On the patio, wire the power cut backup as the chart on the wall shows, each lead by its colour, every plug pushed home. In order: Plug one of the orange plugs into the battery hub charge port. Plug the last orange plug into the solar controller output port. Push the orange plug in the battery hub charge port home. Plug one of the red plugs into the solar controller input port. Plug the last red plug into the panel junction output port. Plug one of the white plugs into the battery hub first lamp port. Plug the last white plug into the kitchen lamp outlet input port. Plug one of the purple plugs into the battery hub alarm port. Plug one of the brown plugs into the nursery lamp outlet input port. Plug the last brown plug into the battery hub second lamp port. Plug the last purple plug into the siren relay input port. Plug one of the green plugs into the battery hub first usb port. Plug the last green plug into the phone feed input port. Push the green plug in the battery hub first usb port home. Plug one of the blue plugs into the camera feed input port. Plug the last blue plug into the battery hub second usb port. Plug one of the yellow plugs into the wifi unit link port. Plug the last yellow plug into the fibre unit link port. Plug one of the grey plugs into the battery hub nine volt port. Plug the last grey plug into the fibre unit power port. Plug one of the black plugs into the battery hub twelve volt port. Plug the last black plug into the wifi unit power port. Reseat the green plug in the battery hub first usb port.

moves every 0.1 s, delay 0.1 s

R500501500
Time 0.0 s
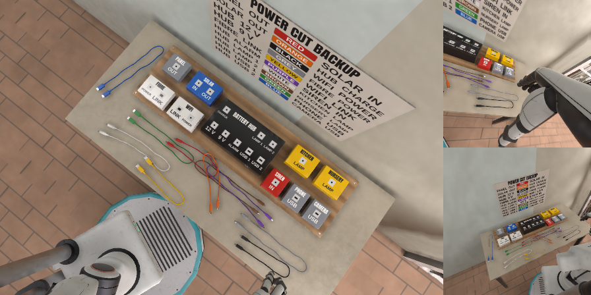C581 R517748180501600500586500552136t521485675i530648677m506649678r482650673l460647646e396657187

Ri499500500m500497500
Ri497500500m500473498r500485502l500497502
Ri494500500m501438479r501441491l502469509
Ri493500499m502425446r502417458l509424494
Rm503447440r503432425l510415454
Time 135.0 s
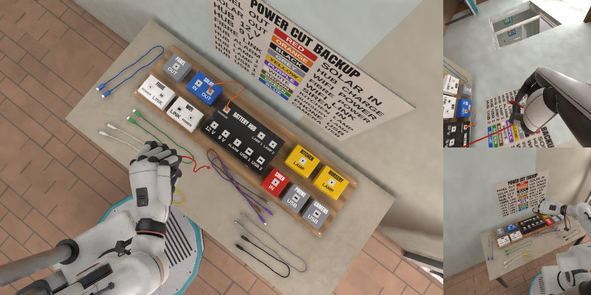C581 R464697279538573558461456581000t525552655i526578657m509564589r486561579l469559572e367666166

R490507499489496509500
R489511499490497508500
R489515499491497508500
R488519498491497508500
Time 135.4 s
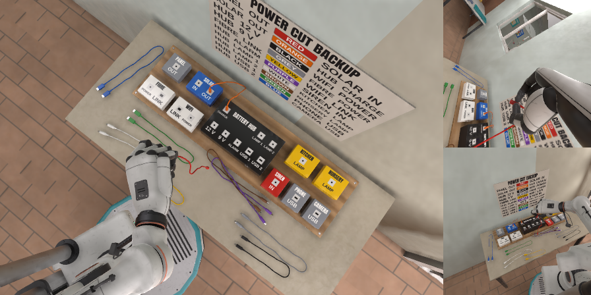C581 R458700279525585547462464585000t525552655i526578657m509564589r486561579l469559572e372663167

R489522498491497508500
R491523501493497507500
R494522505497497506500
R499521510502496505500
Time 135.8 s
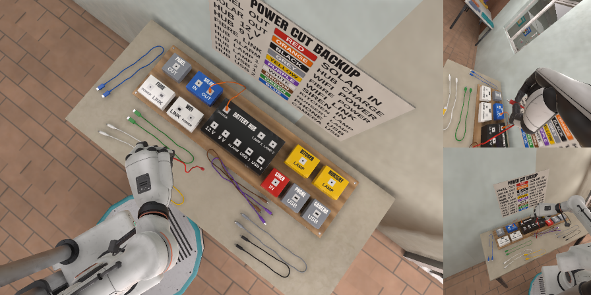C581 R453709278513592537462470587000t525552655i526578657m509564589r486561579l469559572e377662169

R503520514506496504500
R506519517508496502500
R506519518509497502500
R507519518510498502500
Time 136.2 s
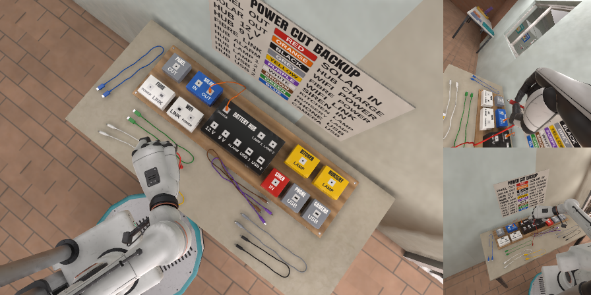C581 R453717284506590543458463583000t525552655i526578657m509564589r486561579l469559572e383659173

R507520519510499501500
R506518519510500500500
R505518519509500500500
R506518518509500500500
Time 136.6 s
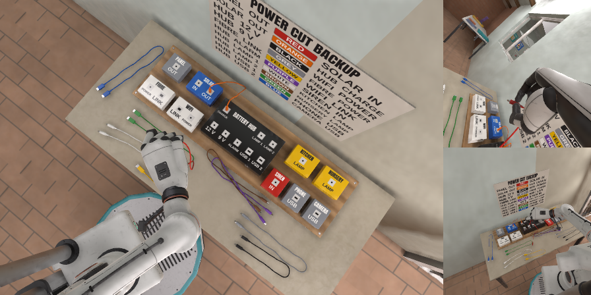C581 R456724293503583555457451576000t525552655i526578657m509564589r486561579l469559572e391658178

R506518518509501500500
R506518519509502499500
R505518520508502498500
R505519520508503498500
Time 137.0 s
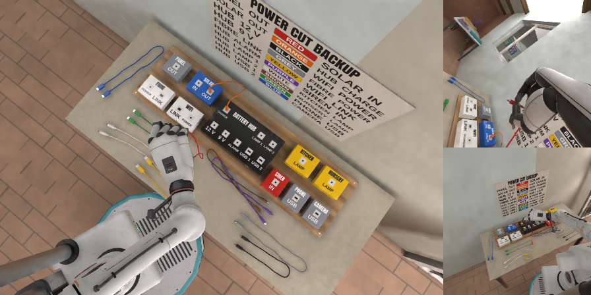C581 R458731302504576565458442570000t525552655i526578657m509564589r486561579l469559572e399657184

R505519520508504497500
R504519520507504495500
R504519520507505494500
R503519521507505494500
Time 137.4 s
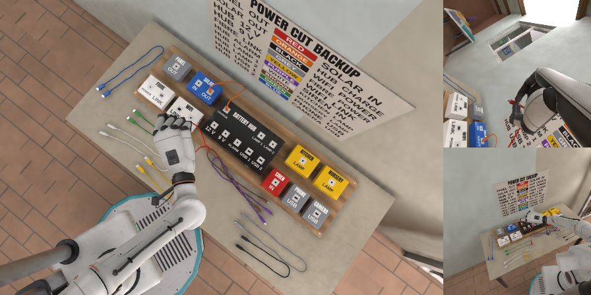C581 R461739311511568572458437565000t525552655i526578657m509564589r486561579l469559572e407657190

R503518520506506493500
R504517520504506492500
R503517520504506492500
R503517521503506491500
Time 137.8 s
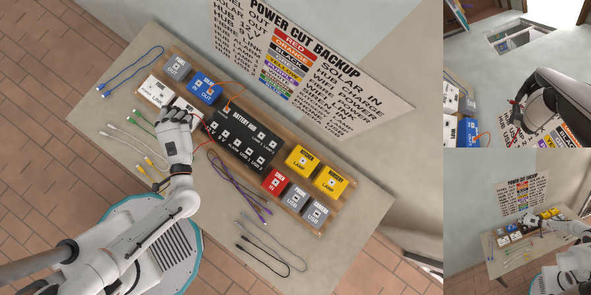C581 R463746321523561576457436564000t525552655i526578657m509564589r486561579l469559572e413658197

R503517521502506490500
R502516522502507490500
R502518522501507490500
R502518522500506489500
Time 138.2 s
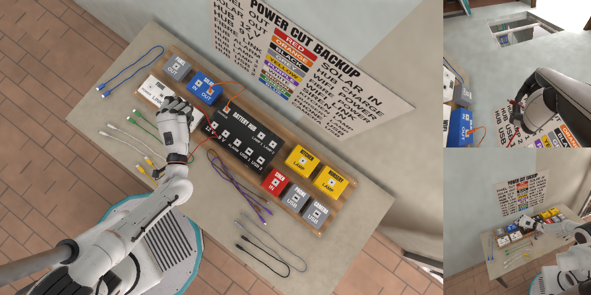C581 R466753330538554575455440566000t525552655i526578657m509564589r486561579l469559572e417660205

R502517522499506489500
R502517522499507488500
R502517521498507488500
R502518521497506489500
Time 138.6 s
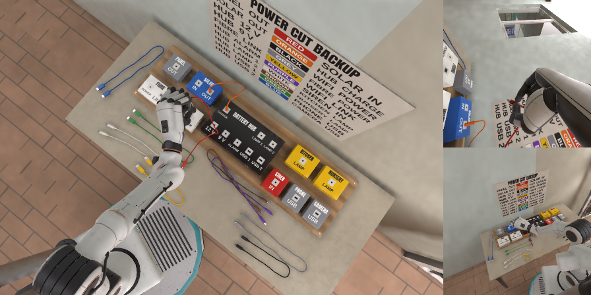C581 R468760340554548569452449572000t525552655i526578657m509564589r486561579l469559572e419664215

R502518521496506489500
R502519521496507489500
R501519521495506489500
R501520520494506489500
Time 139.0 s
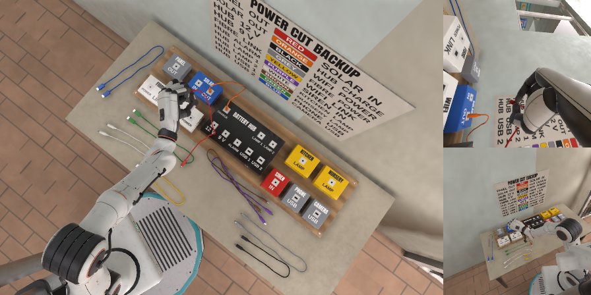C581 R470768349568541560453462579000t525552655i526578657m509564589r486561579l469559572e419669226

R501520520494506489500
R501520520494506489500
R501520520494506490500
R500520520493506490500
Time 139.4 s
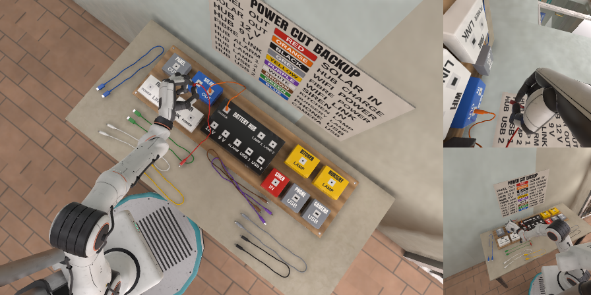C581 R472777357580535550456478587000t525552655i526578657m509564589r486561579l469559572e418675237

R500520520493506491500
R499518518494505492500
R499516516494504493500
R499512512496503495500
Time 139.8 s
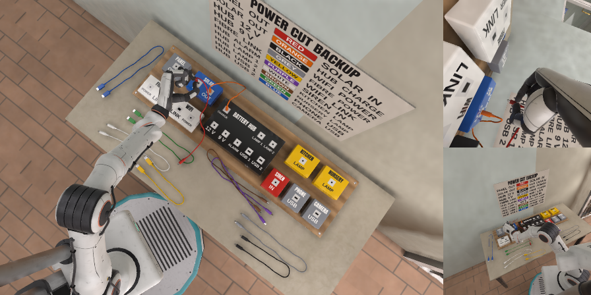C581 R473785365588528538462493592000t525552655i526578657m509564589r486561579l469559572e416684248

R499507507498502497500
R500502503
hold
hold
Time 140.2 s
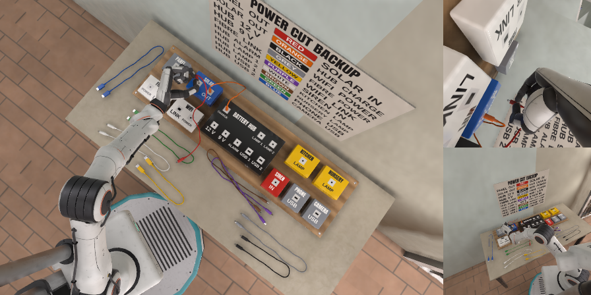C581 R473789368591525534466499594000t525552655i526578657m509564589r486561579l469559572e415688252

hold
Rt500511494i502490495
hold
hold
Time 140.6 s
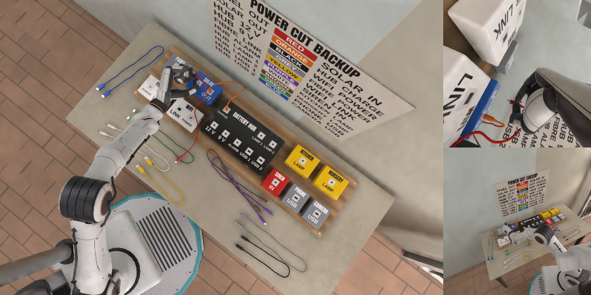C581 R473788368591525534465499594000t524552655i526578657m509564589r486561579l469559572e415688252

hold
hold
R500501499499500501500
R500503499
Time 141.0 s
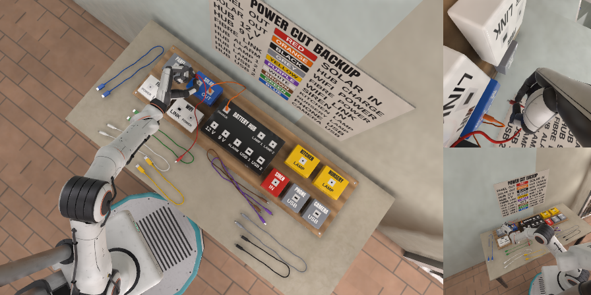C581 R473788368591525534465499594000t524553655i526578657m509564589r486561579l469559572e415688252

R500505499499501501500
R500507499499501502500
R500508500499501503500
R501509500499501504500
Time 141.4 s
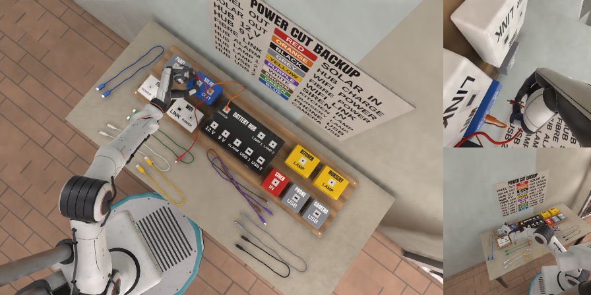C581 R473790368590527533466500594000t524553655i526578657m509564589r486561579l469559572e415689252

R501510499498501504500
R500511498498501504500
R500510499498501503500
R500508500499501503500
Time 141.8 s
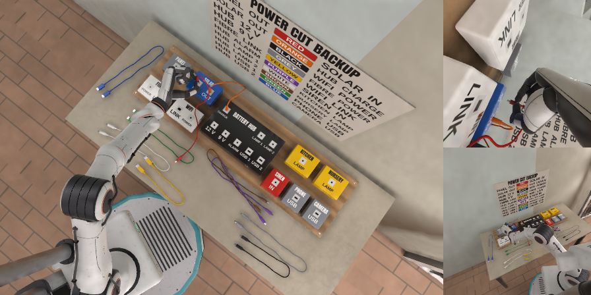C581 R473794368589533530468501595000t524553655i526578657m509564589r486561579l469559572e415690253

R500505500499500502500
R501504500
R501502500500500501500
hold
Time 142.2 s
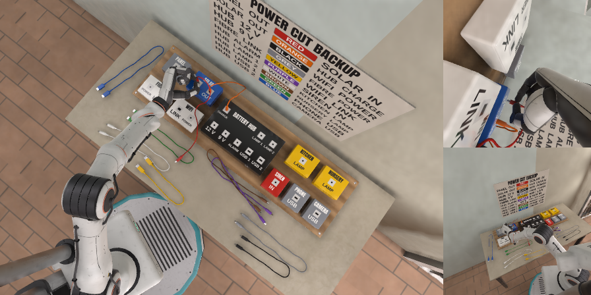C581 R473797369588536529468501595000t524553655i526578657m509564589r486561579l469559572e415690254

hold
R500501499
R500502499
hold
R500502499
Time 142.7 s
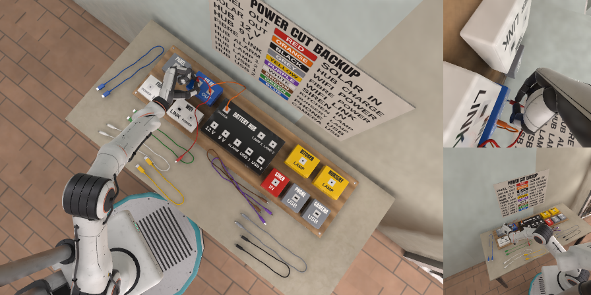C581 R473798369588537529468501595000t524553655i526578657m509564589r486561579l469559572e415691254

R500502499
R500502499
R500502499
R500502499
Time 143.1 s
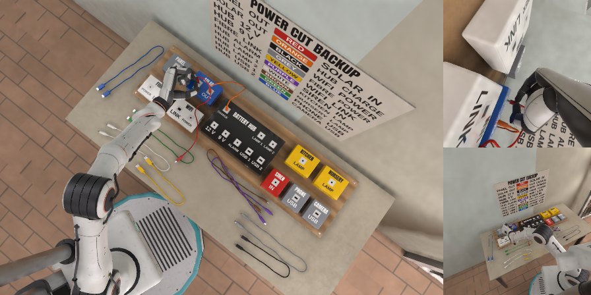C581 R473798369588537529468501595000t524553655i526578657m509564589r486561579l469559572e416691254

R500502499
R500502499
R500502499
R500502499
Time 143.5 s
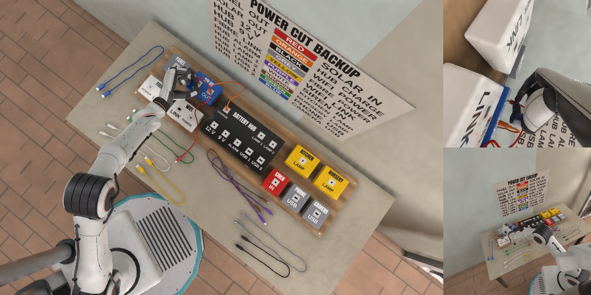C581 R473799369588537529468501595000t524553655i526578657m509564589r486561579l469559572e416691254

R500502499
R500503499
hold
R500500499
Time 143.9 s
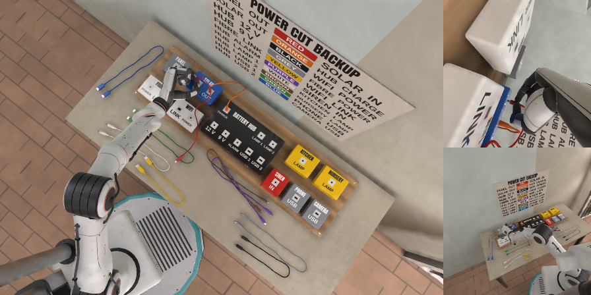C581 R473799369588537529468501595000t523553655i526578657m509564589r486561579l469559572e416691254

hold
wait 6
R500502499
R501502499
R501502500
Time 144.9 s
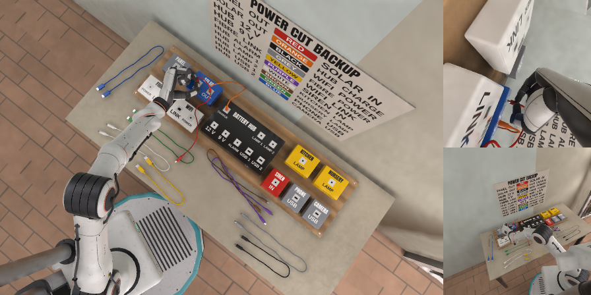C581 R473799369588537529468501595000t523553655i526578657m509564589r486561579l469559572e416691254

hold
hold
hold
hold
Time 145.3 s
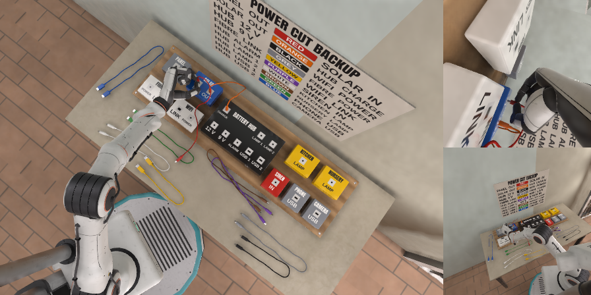C581 R473799369588537529468501595000t523553655i526578657m509564589r486561579l469559572e416692254

hold
R501502500
R501501500
hold
Rt503511495
R500501499
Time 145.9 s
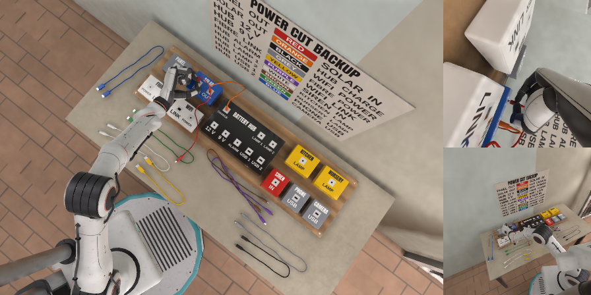C581 R473799369588537529468501595000t523553655i526578657m509564589r486561579l469559572e416692255

hold
hold
hold
R500503499
hold
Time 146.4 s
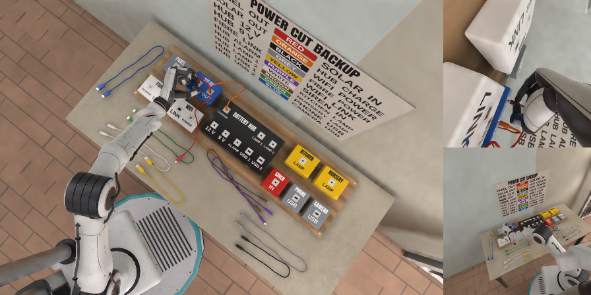C581 R473799369588537529468501595000t523553655i526578657m509564589r486561579l469559572e416692255

R500503499
R500503498
R501504498
hold
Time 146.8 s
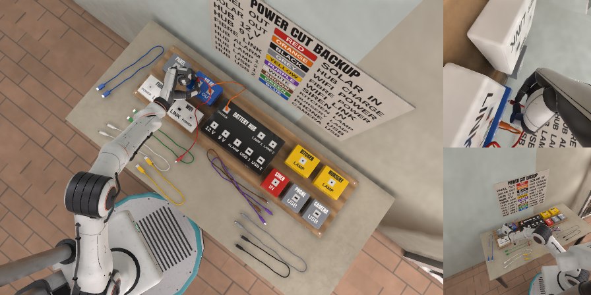C581 R473799369588537529468501595000t524553655i526578657m509564589r486561579l469559572e416692255

hold
hold
R500504499
hold
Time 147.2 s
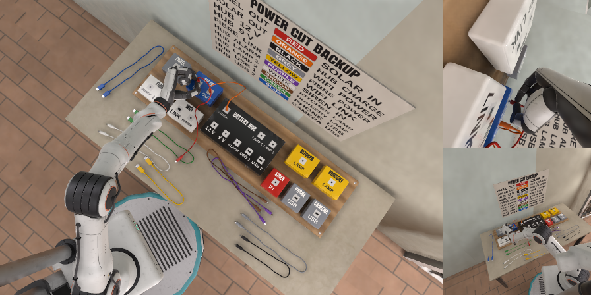C581 R474800369588537529468501595000t524553655i526578657m509564589r486561579l469559572e416692255

hold
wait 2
R500505498t504515492i503486491l500500501
R500508498t504516491i503484490
R500509498t504517491i503483490
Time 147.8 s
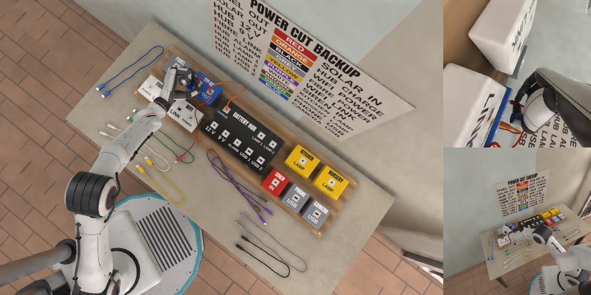C581 R473800369588537529468501595000t524553655i527578657m509564589r486561579l469559572e416692255

R500509497
R500510497l501500500
R501510497
R501509497
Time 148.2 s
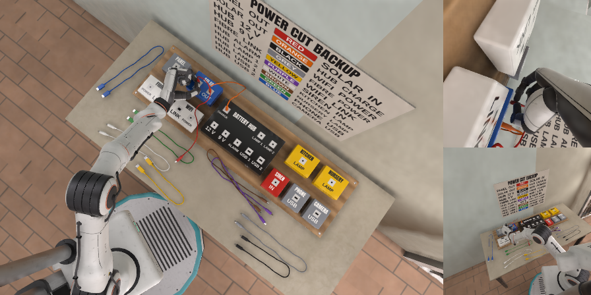C581 R473801369588537529468500595000t523554654i530578658m509564589r486561579l469559572e416693256

R501509496
R501509496
R501509497
R501510497
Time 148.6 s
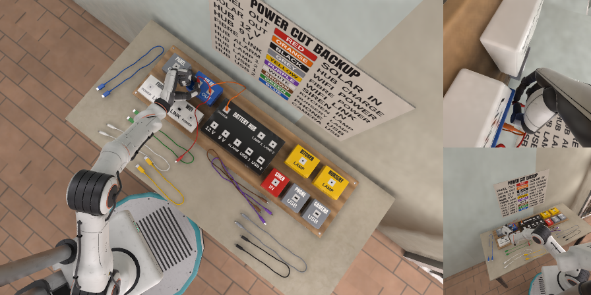C581 R473802369588537530468500595000t523554654i530579658m509564589r486561579l469559572e416694256

R501510497
R501510497t506517492i500482488
R501511497
hold
